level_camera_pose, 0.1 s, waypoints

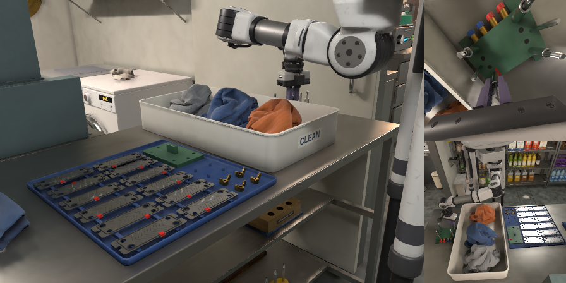R 284 322 1306, 0 100 0, 91 0 41, 14. Base. Camera 403, -1 33 94, 100 3 0
R571581576500600500591500541014 B500500500

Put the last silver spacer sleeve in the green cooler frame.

R571581576499600500591501541030 B500501500
